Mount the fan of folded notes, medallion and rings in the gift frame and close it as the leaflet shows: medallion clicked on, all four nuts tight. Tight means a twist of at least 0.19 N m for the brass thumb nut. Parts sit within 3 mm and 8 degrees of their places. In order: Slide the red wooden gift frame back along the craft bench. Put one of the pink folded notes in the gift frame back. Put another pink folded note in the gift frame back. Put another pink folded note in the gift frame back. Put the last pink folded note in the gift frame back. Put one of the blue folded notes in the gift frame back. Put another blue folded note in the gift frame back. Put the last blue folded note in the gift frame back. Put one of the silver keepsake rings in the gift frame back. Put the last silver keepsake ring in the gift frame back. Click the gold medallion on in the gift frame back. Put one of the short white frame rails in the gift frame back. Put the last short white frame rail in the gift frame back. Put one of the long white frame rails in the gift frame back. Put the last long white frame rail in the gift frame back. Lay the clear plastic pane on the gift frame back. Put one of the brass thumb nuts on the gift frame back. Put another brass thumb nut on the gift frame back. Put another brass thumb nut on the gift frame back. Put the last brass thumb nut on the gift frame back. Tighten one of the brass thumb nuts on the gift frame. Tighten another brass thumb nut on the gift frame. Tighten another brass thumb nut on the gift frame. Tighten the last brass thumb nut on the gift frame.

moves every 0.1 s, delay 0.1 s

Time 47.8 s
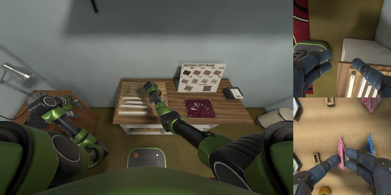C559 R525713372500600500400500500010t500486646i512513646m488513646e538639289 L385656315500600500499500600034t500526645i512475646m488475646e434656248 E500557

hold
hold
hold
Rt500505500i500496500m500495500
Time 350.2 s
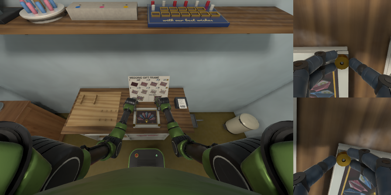C559 R532731360502600496531496405022t500480644i512518646m488521647e554655259 L472731358499600496510504599021t500521645i512483646m488482646e452655257 E500557

Rt500493501m500506500 Lm500491501
Rt500494501 Lt500505500
Rm500502500
R500500498500499500500 L501500499500499499500i500498500
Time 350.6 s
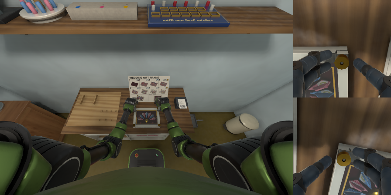C559 R532731359502600496531496405036t500473645i512526646m488526647e554655259 L472731358499600496510504599037t500528645i512474646m488474646e452655257 E500557

R500499498500485500500 L500498498500485500500
R499497497499467500500 L500497498500467500500
R500495498500451500500 L500495498500451500500
R499494498500441501500 L500494499500441500500
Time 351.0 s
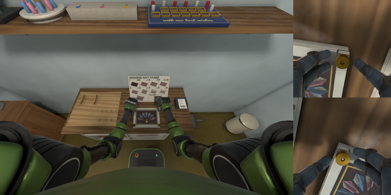C559 R532730359504600496559495420037t500472646i512527646m488527647e554654260 L472730358501600495479505598037t500528645i512473646m488474647e454655258 E500557

R500494498500435501500 L500493499500435500500
R499496499500431501500 L500495499501432501500
R499498498500430501500 L499498499500430501500
R499499498500430501500 L499499498500430501500
